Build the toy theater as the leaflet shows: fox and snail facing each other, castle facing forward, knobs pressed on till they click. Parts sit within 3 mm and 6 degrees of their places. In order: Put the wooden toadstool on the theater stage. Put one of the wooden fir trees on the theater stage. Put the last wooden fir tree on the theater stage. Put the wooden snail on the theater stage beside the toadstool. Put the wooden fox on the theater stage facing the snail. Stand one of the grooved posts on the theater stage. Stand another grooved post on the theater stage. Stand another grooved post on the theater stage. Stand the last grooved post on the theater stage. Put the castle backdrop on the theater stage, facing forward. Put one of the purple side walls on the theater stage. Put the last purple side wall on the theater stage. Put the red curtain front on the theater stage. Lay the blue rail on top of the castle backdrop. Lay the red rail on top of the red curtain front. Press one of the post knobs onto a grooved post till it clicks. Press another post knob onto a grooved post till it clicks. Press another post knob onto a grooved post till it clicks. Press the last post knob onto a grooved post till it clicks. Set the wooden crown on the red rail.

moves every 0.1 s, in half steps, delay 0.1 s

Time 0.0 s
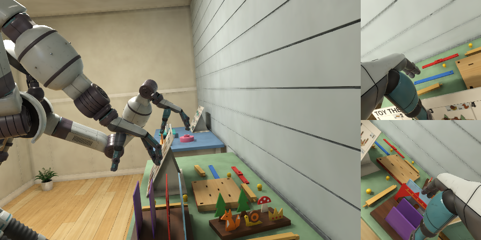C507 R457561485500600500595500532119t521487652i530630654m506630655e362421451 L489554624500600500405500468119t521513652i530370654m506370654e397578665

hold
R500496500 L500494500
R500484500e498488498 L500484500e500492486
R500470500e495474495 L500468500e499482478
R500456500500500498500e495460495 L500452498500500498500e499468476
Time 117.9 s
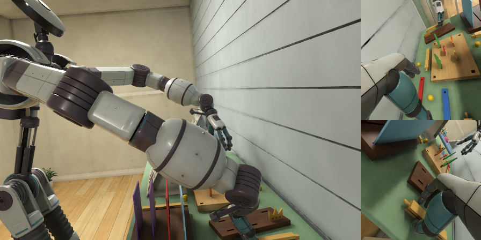C507 R543619451534594505485500599043t522526653i530590655m506590655e442502415 L544581621500600500453500589119t521514652i530370654m506370654e441478683

Rt500504500i500493499m500495499
Rt500503500i500493499m500495500
Rt500503500i500493500m500495500
Rt500504500m500496500
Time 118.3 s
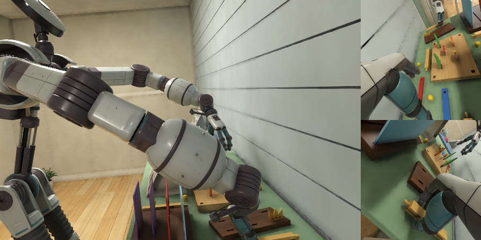C507 R543619451534594506485500599030t522532653i530581654m506583654e442503415 L544581621500600500453500589119t521514652i530370654m506370654e441478683

Ri500495500m500495500
Rt499504500i500493499m500495500
Rt499499500i500495499m500495500
Rt500501500i500498500m500500499
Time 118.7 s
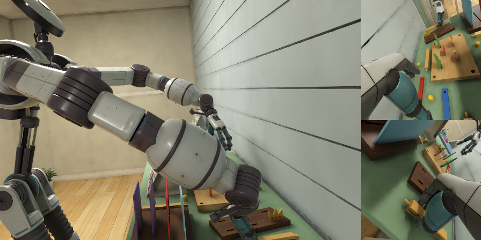C507 R543619451534594506485500599022t522535653i530577655m506577655e442502415 L544581621500600500453500589119t521514652i530370654m506370654e441478683

Rt501510498i500494498m500499499
Rt502519495i500490496m500497498
Rt502523493i500486495m500494498
Rt502521494
Ri500485495m500493498
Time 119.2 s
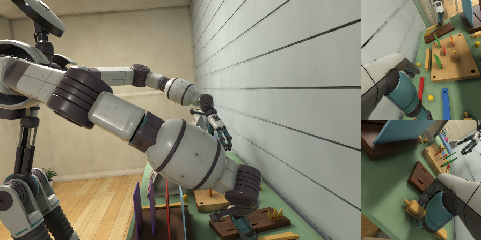C507 R543619451534594506485500599019t522537653i530575655m506576654e442502415 L544581621500600500453500589119t521514652i530370654m506370654e441478683

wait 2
R500496500
R498486500
R498472500t502518495i499488496m501495498
R498462500t502515496i499490497
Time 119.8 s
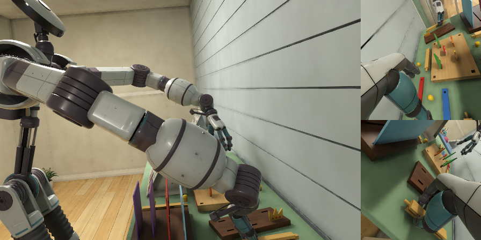C507 R543618451534594505485500599019t522536653i530575655m506576654e442502414 L544581621500600500453500589119t521514652i530370654m506370654e441478683

R500456500
R500456500m500495498
R502456498
R502462498
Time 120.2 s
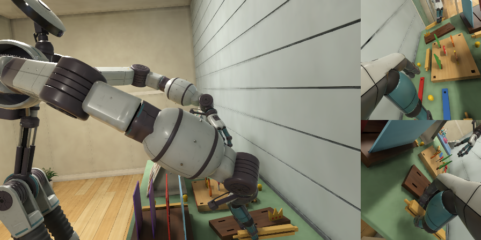C507 R542610451535594505485500599019t522536653i530575655m506576654e440496411 L544581621500600500453500589119t521514652i530370654m506370654e441478683

R502476500
R500490502
hold
hold
